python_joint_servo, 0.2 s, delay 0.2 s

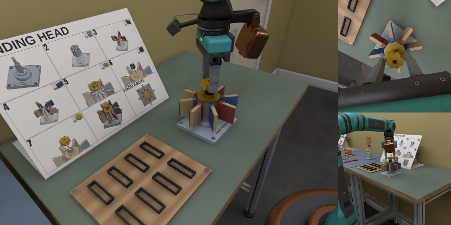R joints -45 -11 108 0 83 154, 403 346 135, 0 0 -100, 95 -31 0, 48. Camera -6 640 408, 74 -33 -59, -43 -90 -4
arm.servo_j([-0.792, -0.183, 1.878, 0.000, 1.449, 2.683])
arm.gripper.move(0.048)

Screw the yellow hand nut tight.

arm.servo_j([-0.793, -0.186, 1.879, -0.001, 1.443, 1.690])
